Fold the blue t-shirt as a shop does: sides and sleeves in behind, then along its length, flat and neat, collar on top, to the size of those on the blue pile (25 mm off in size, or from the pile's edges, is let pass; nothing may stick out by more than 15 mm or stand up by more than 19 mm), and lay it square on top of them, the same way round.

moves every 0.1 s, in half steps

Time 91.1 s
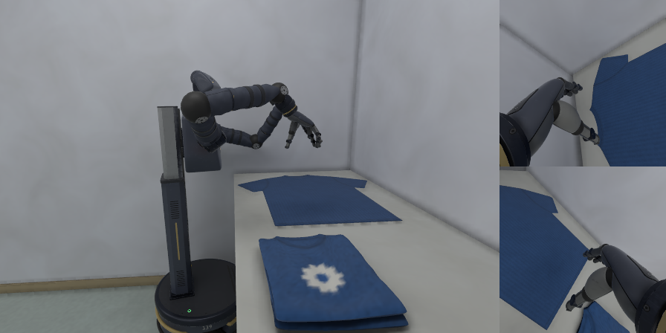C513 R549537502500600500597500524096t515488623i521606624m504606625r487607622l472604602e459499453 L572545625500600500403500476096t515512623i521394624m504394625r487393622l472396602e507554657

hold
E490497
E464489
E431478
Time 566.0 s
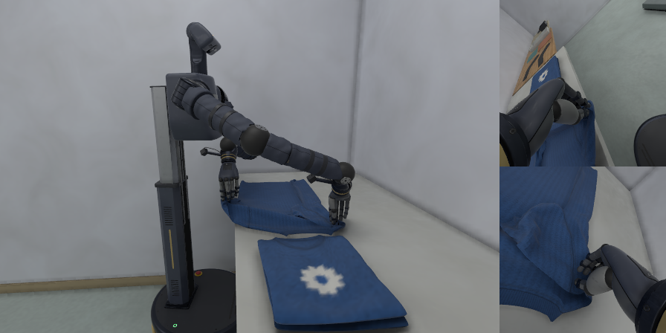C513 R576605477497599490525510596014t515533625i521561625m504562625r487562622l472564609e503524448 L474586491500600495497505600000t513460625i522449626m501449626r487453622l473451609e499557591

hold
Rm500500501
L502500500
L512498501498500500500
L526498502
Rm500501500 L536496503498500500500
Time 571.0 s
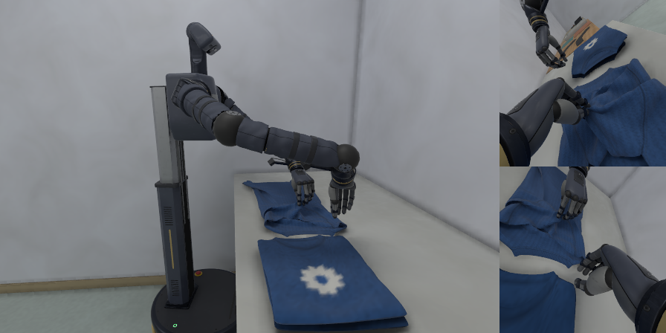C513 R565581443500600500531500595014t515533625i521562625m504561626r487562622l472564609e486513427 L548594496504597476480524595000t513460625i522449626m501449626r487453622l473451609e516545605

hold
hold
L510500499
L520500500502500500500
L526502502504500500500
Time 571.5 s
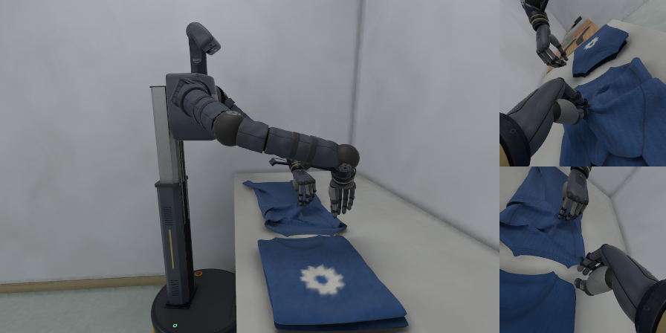C513 R565581443500600500532500595014t515533625i521562625m504561626r487562622l472564609e486513427 L550594496504597477480524595000t513460625i522449626m501449626r487453622l473451609e516544604

L526504502
L520508500502500502500
L514510501504500500500
L506516501
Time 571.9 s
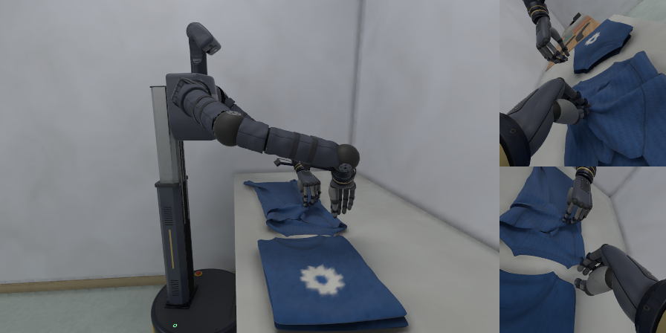C513 R565582443500600500532500595014t515533625i521562625m504561626r487562622l472564609e486513427 L555596496504598480481521596000t513460625i522449626m501449626r487453622l473451609e518543601

L502522500
L500524500
L500520500
L500512500
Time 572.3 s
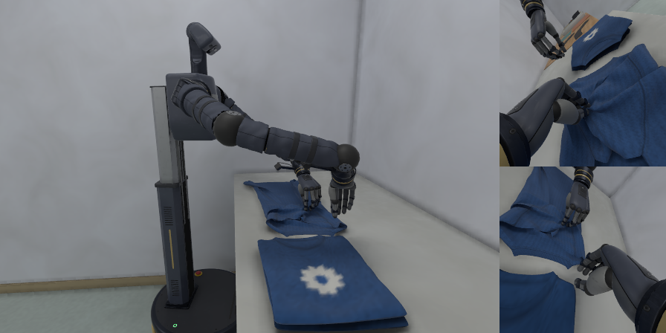C513 R565581443500600500532500595014t515533625i521562625m504561626r487562622l472564609e486513427 L555600496504598480481521596000t513460625i522449626m501449626r487453622l473451609e516544600

hold
hold
Li496523489m504512494
Lt505473487i497514493m503505496r500494501l499495501
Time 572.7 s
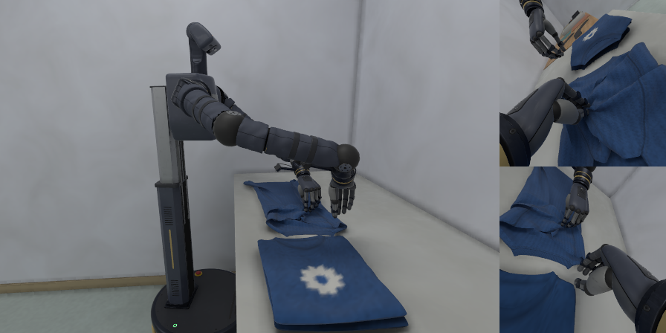C513 R565581443500600500532500595014t515533625i521562625m504561626r487562622l472564609e486513427 L555601496504598480481521596000t514459624i522448626m505448626r487453622l472451609e516544600

Lt502498497i499496499m500491499r499486501l498485501
Lt501516500i499485500m498486499r500483500l500479500
Lt503519500i501482499m500487499r501483499
Lt502519501i500485499m500489500
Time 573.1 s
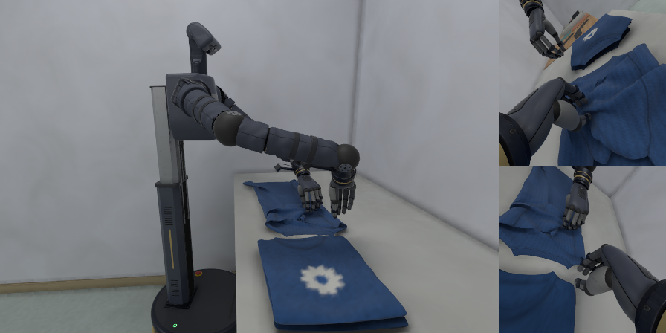C513 R565582443500600500532500595014t515533625i521562625m504561626r487562622l472564609e486513427 L555601496504598480481521596027t515474624i521432625m504433625r488433622l472430610e516544600

Lt500507500i500494499r500494500l501496499
Lt500501500i500499500m500498500
Lt500498500
L500498502
Lr500502500l500502500
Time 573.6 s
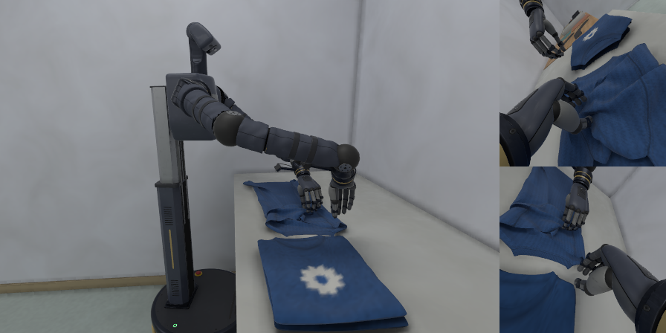C513 R565582443500600500532500595014t515533625i521562625m504561626r487562622l472564609e486513427 L555601496504598480481521596033t515477624i521429625m504430625r487429622l473427609e516544600

L500498500t500494499i500502500m500501500r500505500l500505500
Lt500489498i500505499m500502499r500504500
L500498500t500501500i500500501m500500501r500498500l500498500
L500498500i500498500r500496500
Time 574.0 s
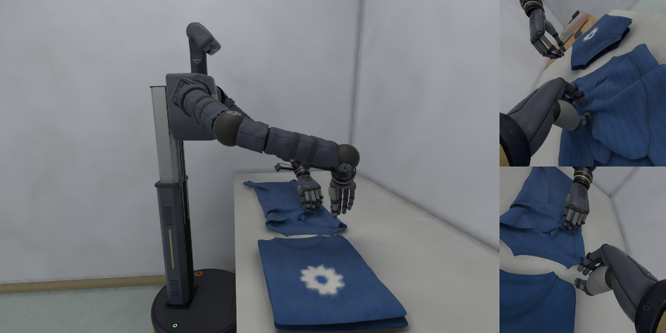C513 R565582443500600500532500595014t515533625i521562625m504561626r487562622l472564609e486513427 L555600496504598480481521596024t515470623i521432625m504431625r487433622l473431609e516544600

Lm500499500
L500498500t500503501
hold
hold
hold
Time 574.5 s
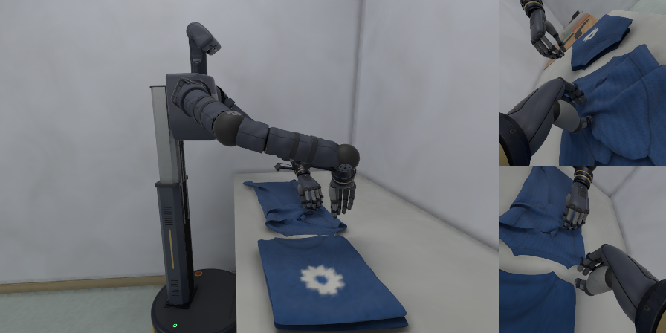C513 R565582443500600500532500595014t515533625i521562625m504561626r487562622l472564609e486513427 L555600496504598480481521596033t515477625i521429625m504430625r487429622l473428609e516544600

R490500505 L498478502
R483500509 L498456504
R475502512500498500500 L499450506500496502500
R473502514e477488484 L497458508500494502500
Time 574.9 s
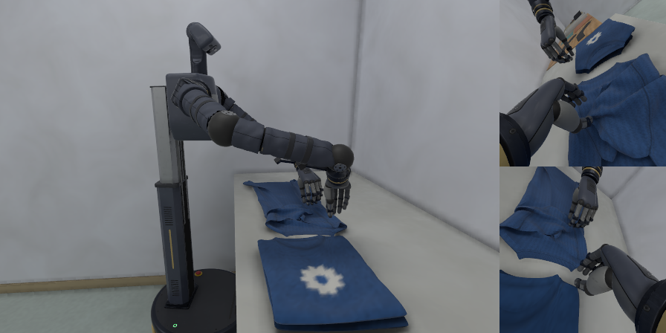C513 R562582445500600500531500595014t515533625i521562625m504561626r487562622l472564609e483513425 L555592497504598480479520596033t515477625i521429625m504430625r487429622l473428609e518542602

R469502515500498500500e474488482 L499470516502486502500
R467502517 L500478524506478503500
R463504519502496500500 L501484536506474503500
R461502519 L504484544506474503500
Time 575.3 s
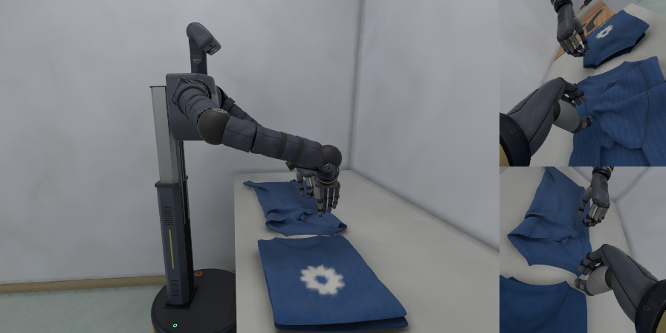C513 R555583448500600500529500596014t515533625i521562625m504561626r487562622l472564609e477511421 L555588502505599484466517592033t515477625i521429625m504430625r487429622l473428609e518543608

R461502519500496500500 L505486558506472503500
R463504519 L505488566506472503500e490504549
R463504519500498502500 L508492574506474503500
R465502519500498500500 L510492577506474503500
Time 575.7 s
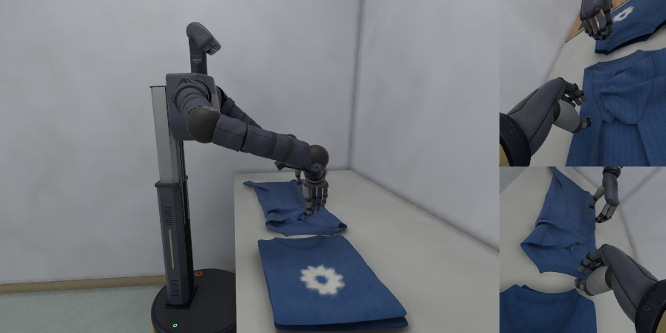C513 R546583453500600500527500596014t515533625i521562625m504561626r487562622l472564609e470510418 L557585518505599490445511583033t515477625i521429625m504430625r487429622l473428609e515544618

R467504517500498500500 L509496580506476503500
R471502514500498500500 L508498576506480501500
R475502512 L510498569504482502500
R481502510502498500500 L509500557504486502500
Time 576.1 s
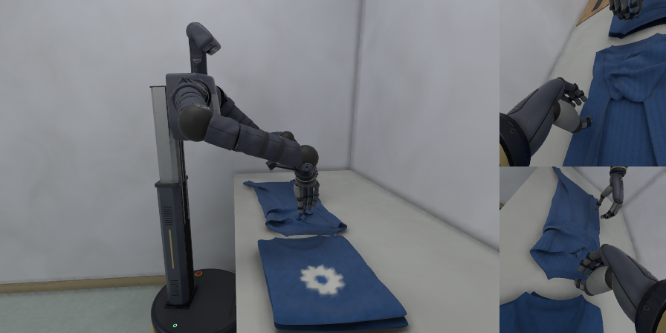C513 R540584456500600500526500597014t515533625i521562625m504561626r487562622l472564609e466509416 L559584534505600494433508573033t515477625i521429625m504430625r487429622l473428609e512545629

R488502505 L505500534502492502500
hold
R500500500 L500500500
hold
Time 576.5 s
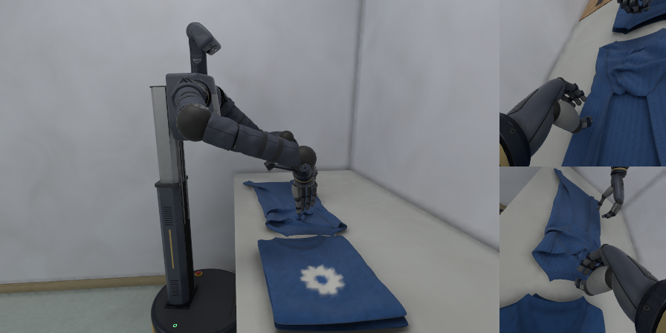C513 R539584456500600500525500597014t515533625i521562625m504561626r487562622l472564609e465508416 L560584537505600495431507572033t515477625i521429625m504430625r487429622l473428609e510544632

R498498502 L496500500t500495500i500503501m500503501r500505500l500504500
R487500511500496500500 L478500498500506500500t500494500i500509501m500504501l500505500
R475500518500494500500 L457500494502512500500t500494500i500504500m500505500r500505500l500505500
R466502525502494500500 L441502491502516500500t500495500i500506500m500506500r500505500l500505500
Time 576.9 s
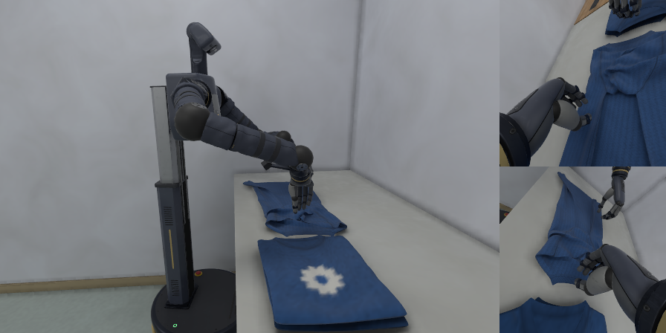C513 R536584459500600500523499597014t515533625i521562625m504561626r487562622l472564609e464508416 L554584536505600495435507576021t515471625i521435626m504434625r487435622l472433609e510545633

R462504527502492500500 L435502489500518500500t500496499i500504499m500502499e491502513
R458508530502490500500 L431506488500520502500t501485495i499511497m500504498e491502513
R458512532502490500500 L431506488500520502500t500495499i500503499m500502500e491504509
R460516531502488500500 L429510488500522502500t501489496i500506498m500504499
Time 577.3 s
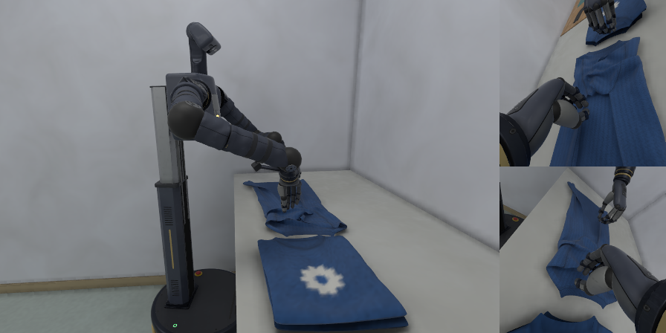C513 R527586466500600502515498599014t515533625i521562625m504561626r487562622l472564609e460507415 L539585534503600494447506585006t516461622i521443624m504439625r487438622l472436609e507546635

R462516529504488500500 L433512488500526500500t502484493i500508497m501506498
R466520527504488500500 L439514487502526500500t499508503i500495502m500499501
R472524524504488500500 L445516489502526502500
R482526520502488502500 L455518488500526502500t499512504
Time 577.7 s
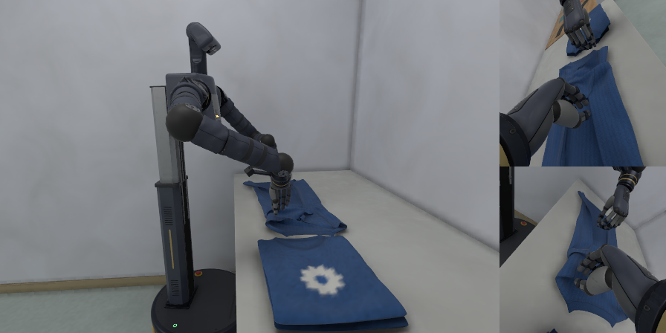C513 R521591471500600505506495600014t515533625i521562625m504561626r487562622l472564609e459508415 L525589531502600495465505593012t515466624i521439625m504439625r487438622l472436609e506547636

R489526515502490500500 L465522491500524500500m500499500
R493530513 L473526492500518500500t500501500
R495536510e515512507 L479532492500512502500
R497538506 L485542493
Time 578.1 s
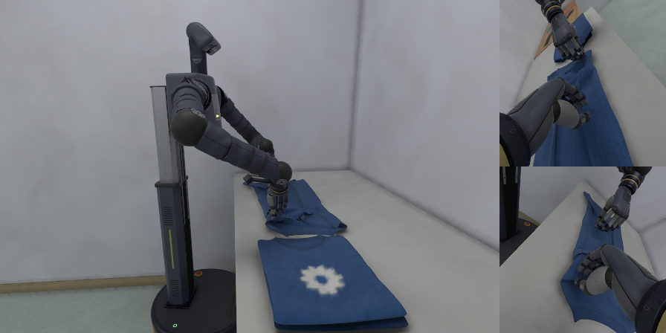C513 R519597474500600505503495600014t515533625i521562625m504561626r487562622l472564609e461511416 L520594530501600495476505597014t515468624i521439626m504438625r487438622l472436609e506547635

R498538504500500500500 L490550495
R496538504 L494552497
R498530504 L496546496
R500516502 L498526498
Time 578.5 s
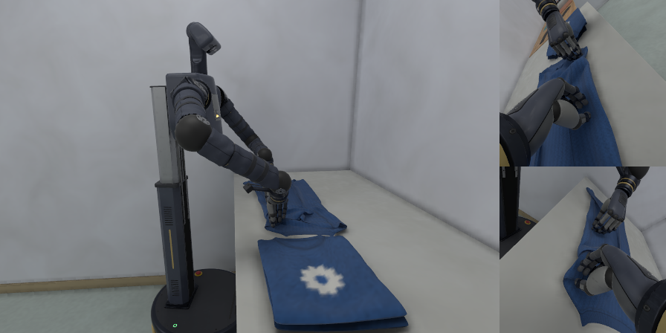C513 R519605475500600505503495600014t515533625i521561625m504561625r487562622l472564609e463515418 L519605528501600495476505597014t514468624i521439626m504438625r487438622l472436609e502551633

R500506500 L500508500
Rm500501500
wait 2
R501502494 Lt501500500i500500499
R501500490
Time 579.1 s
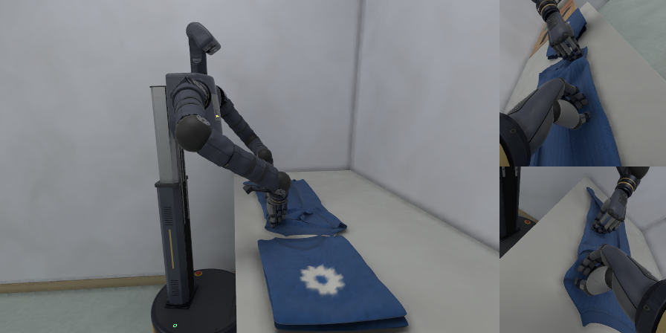C513 R519605474500600505503495600014t515533625i521561625m504561625r487562622l472564609e463516418 L519605528501600495476505597014t514467624i521439625m504438625r487438622l472436609e502551633

R503500486
R502502482t500499500 Lt501501500
R504502480
R504500480
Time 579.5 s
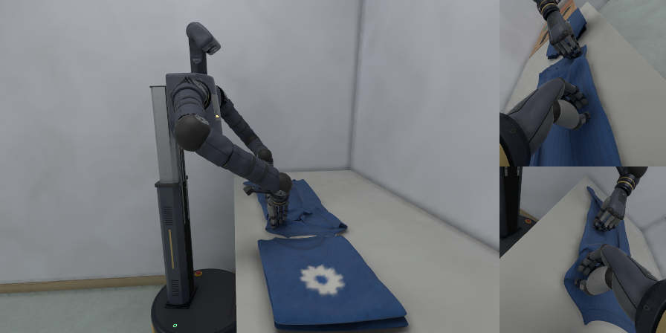C513 R519605471500600505503495600014t515533624i521562625m504562625r487562622l472564609e462515417 L519605528501600495476505597014t515468624i521439625m504439625r487438622l472436609e502551633

R502500482 Lt501497499r500505500l500505500
R503502484 Lt501492498i500502499m500502499
R503502486 Lt502486496i500505499m500503499
R503502488 Lt502486495i500506498m500504498
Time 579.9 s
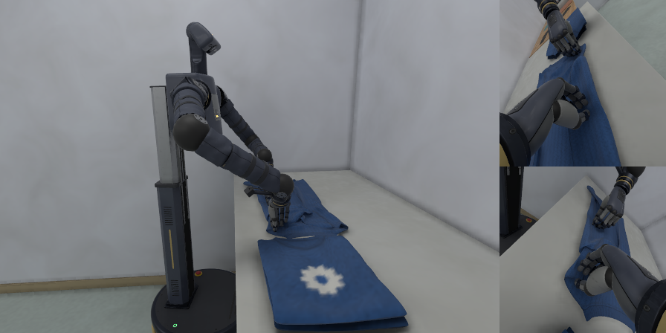C513 R520605468500600505503495600015t515532624i521562625m504562625r487562622l472564609e462515417 L519605528501600495476505597009t515463623i521440624m504439625r487442622l472440609e502551633

Ri500499501 Lt501491497m500503499
R500500498 Lt500498500i500502500l500501500
Lt500501501i500501500m500500501
Ri500499499m500499500 Lt500503501r500501500
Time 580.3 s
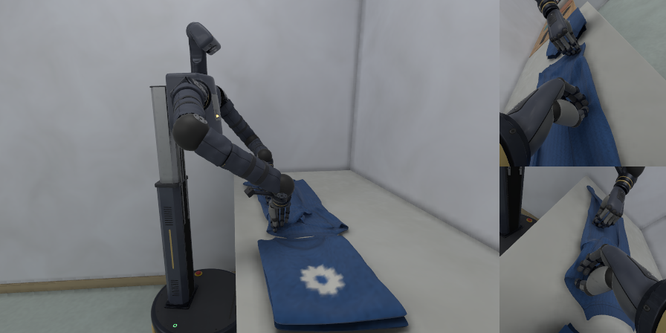C513 R520605466500600505503495600015t515532624i521561626m504562625r487562622l472564609e462515417 L519606528501600495476505597000t516456621i521442624m504442623r487443622l472441609e502551633

Lt499504502i500500501r500502500l500501500
R500498500 Lt499504502i500499501m500499501
R500486500i501500500 Lt499504502l500501500
R502470500 Lm500500501r500502500l500502500
R504460498i500501500
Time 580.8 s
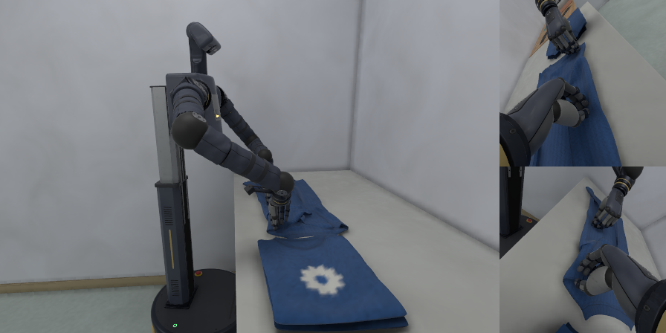C513 R520602466500600505503495600014t515532624i522561625m504561625r487562622l472564609e461513416 L519605528501600495476505597003t515460623i521442625m504442625r487445622l472443609e502551633

R506458496 Lt500503501
R509460493498506500500
R515462491496510500500
R525464484496512500500
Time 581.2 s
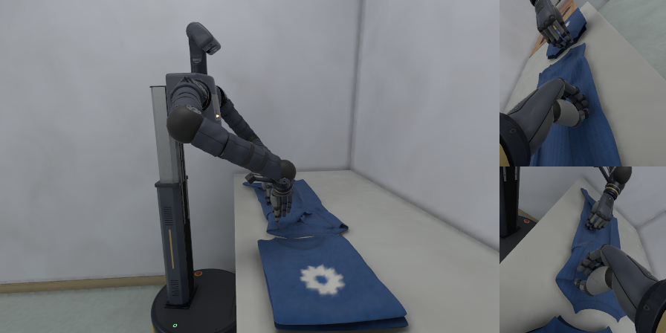C513 R522593465501600504507496600014t515532624i521561625m504561625r487562622l472564609e459509415 L519605528501600495476505597003t516460623i521442625m504443625r487446622l472444609e502551633

R534468477496514502500
R540474473496514502500
R542482472498512500500
R540486475498510500500
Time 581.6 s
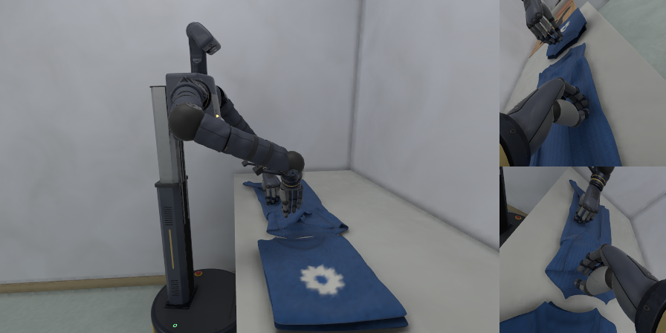C513 R529588460500600501515499599014t515532624i521561625m504561625r487562622l472564609e461508415 L519605528501600495476505597003t516460623i521442625m504443625r487446622l472444609e502551633

R532492479498508500500
R519496488
hold
hold
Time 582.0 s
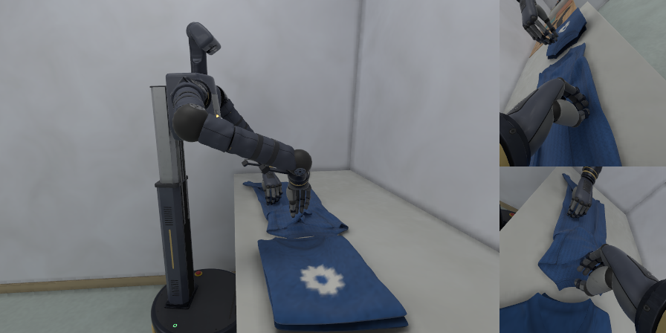C513 R535586456500600501520500598014t515532625i521561625m504561625r487562622l472564609e463509416 L519605528501600495476505597003t516460623i521442625m504443625r487446622l472444609e502551633

R498500502m500501500 L500500500
R495500510498498500500t500491500i500509500m500509500r500509500l500509500 L500482500t499505501i500497501m500498501r500498500l500498501
R490500521500496500500t500490500i500510500m500510500r500510500l500510500e502492498 L500462500t499511501i500492501m500492501r500491500l499491501
R487498531500494500500 L500448500t500515500i500488500m500487500r500487500l500488500
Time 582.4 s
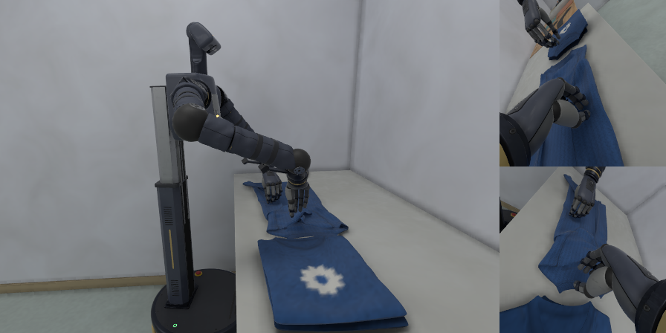C513 R534586458500600500518500598028t515525625i521568625m504568625r487569622l472571609e463508415 L519601528501600495476505597012t515466624i521438626m504440626r487443622l472441610e503550634

R483498536500494500500 L500448502t500513500i500489500m500488500r500485500l501486499
R481498540500494500500 L500460502500496500500l500489499
R479498542502494500500 L502474502500490500500m500497500r500494500l500493500
R478498546502492500500 L506482503502486500500
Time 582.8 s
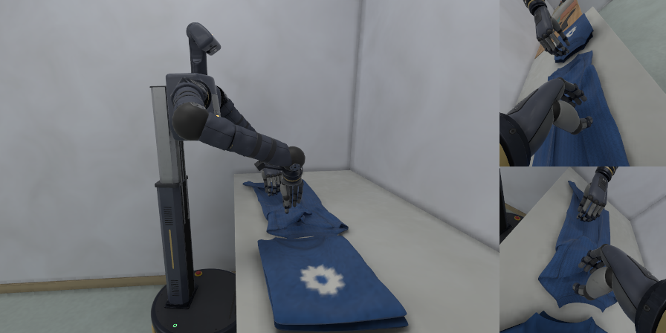C513 R530586467500600500514500599034t515522624i521571625m504571625r487572622l472574609e462508415 L519593529501600495473505596036t515478624i521428626m504428626r487428622l472426609e504549634

R476498550502492500500 L515486507502482500500
R476498552500490500500 L523488512500480502500
R476498554500490500500 L532490517500478502500e501494508
R477496556502490500500 L542490525502478500500
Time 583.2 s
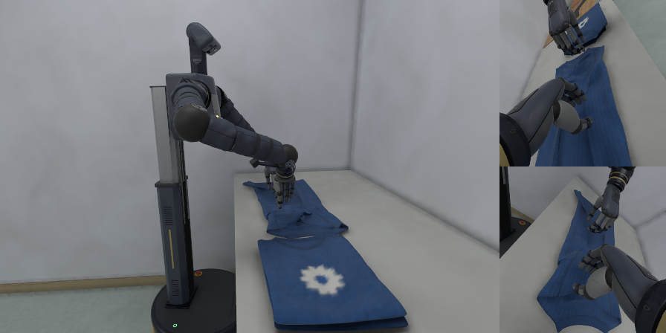C513 R525586478500600501507499600034t515522624i521571625m504571625r487572622l472574609e463509416 L524590531501600496459504591036t515479624i521428626m504428626r487427622l472425609e504549635

R475496558502490500500 L551490530502476500500
R475498556502490500500 L559492535502476502500
R475498556502490500500 L567492539502478502500
R475498556502492500500 L576494542502478500500
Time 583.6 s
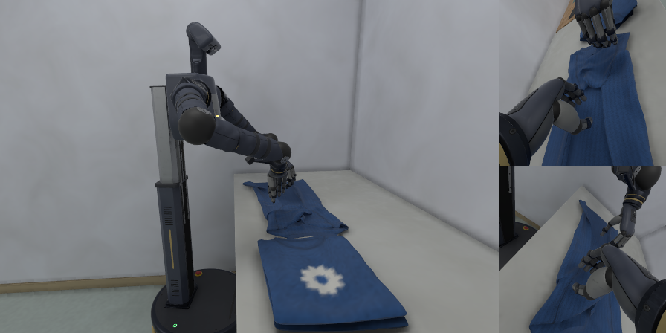C513 R519585490500600502499498600034t515522624i521571625m504571625r487572622l472574609e466511417 L536588538500600498444502583036t515479624i521428626m504428626r487427622l472425609e505547638

R475498556500492500500 L580494546502478500500
R474498554500490500500 L584496549502478500500
R476496550502490502500 L587496551500480500500
R478498546502492502500e523506510 L587498551500480500500
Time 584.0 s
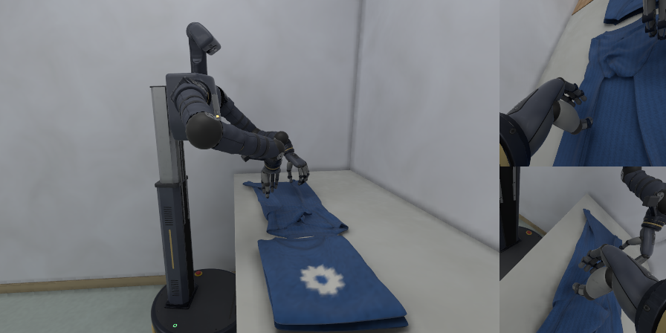C513 R514584502500600503493497600034t515522624i521571625m504571625r487572622l472574609e470514419 L554587549500600499431501573036t515479624i521428626m504428626r487427622l472425609e507543641

R480498544502492500500e523508512 L586498549502482502500
R483498542 L582498545502484500500
R483498538500494500500 L576498544502486500500
R485498531500494500500 L568498541500486500500
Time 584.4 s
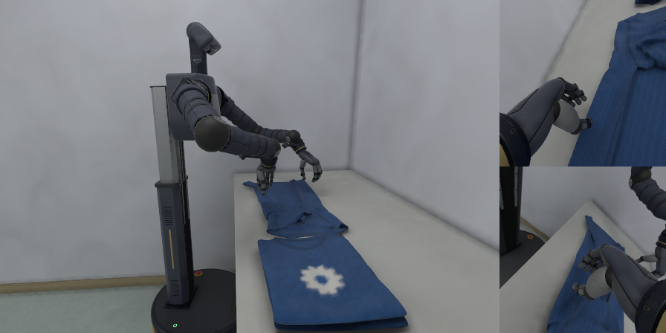C513 R510584511500600503488497599034t515522624i521571625m504571625r487572622l472574609e475517422 L572587559500600500423500564036t515479624i521428626m504428626r487427622l472425609e510539642

R488498525502496500500 L559498533500488500500
R493500517 L534500519
R497500506500498500500 L511500507
hold
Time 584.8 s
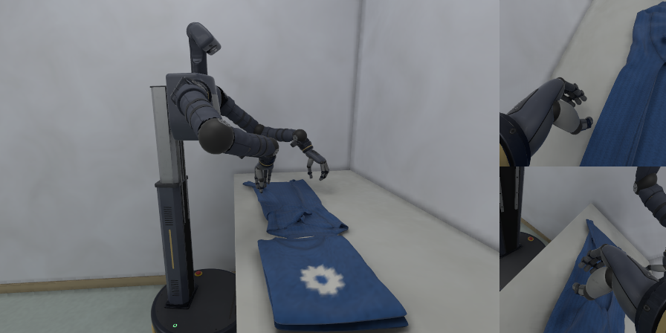C513 R509584515500600503485496599034t515522624i521571625m504571625r487572622l472574609e476518423 L581587564499600500420500560036t515479624i521428626m504428626r487427622l472425609e512538641

hold
L500500500
hold
Le496508494
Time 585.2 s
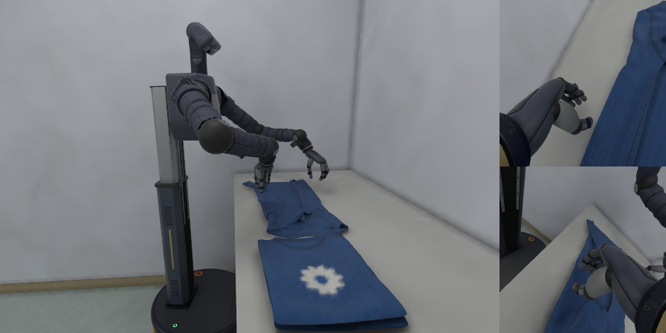C513 R509584515500600503485497599034t515522624i521571625m504571625r487572622l472574609e476518423 L581587564500600500420500560036t515479624i521428626m504428626r487427622l472425609e511538641

L500498498e483530483
Le471550470
Le467556461
Le464554455
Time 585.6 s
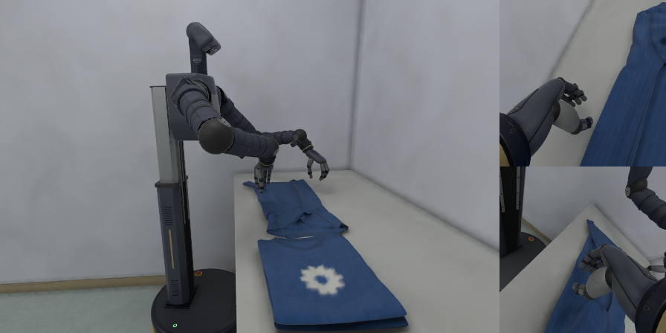C513 R508584515500600503485497599034t515522624i521571625m504571625r487572622l472574609e476518423 L580587563499600499420500560036t515479624i521428626m504428626r487427622l472425609e506546636

Le466550449
Le465548443
Le467544439
Le468538432
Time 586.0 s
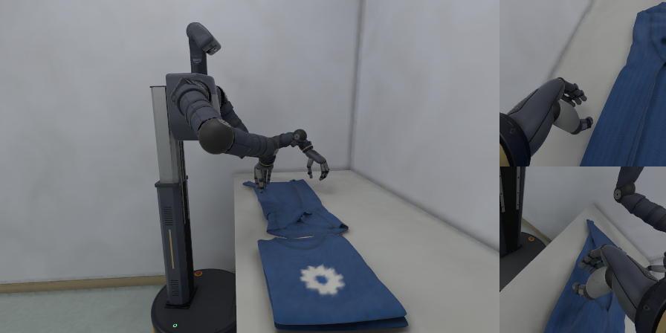C513 R508584514500600503485497599034t515522624i521571625m504571625r487572622l472574609e476518423 L581587563499600499420500560036t515479624i521428626m504428626r487427622l472425609e499557624

Le470532428
L500500500e472526424
Le473520422
Le475514420
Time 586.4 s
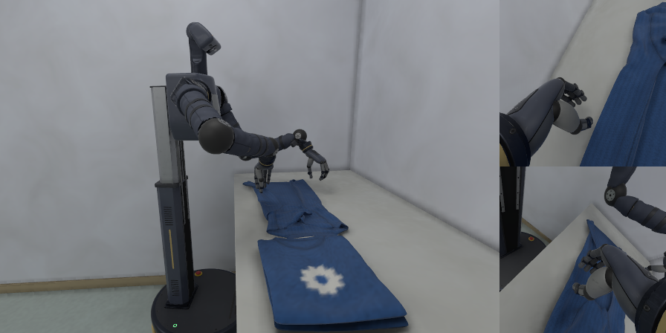C513 R508584514500600503485497599034t515522624i521571625m504571625r487572622l472574609e476518423 L581587564499600499420500560036t515479624i521428626m504428626r487427622l472425609e493563607

Le483506441
L500500500
R500500500
hold
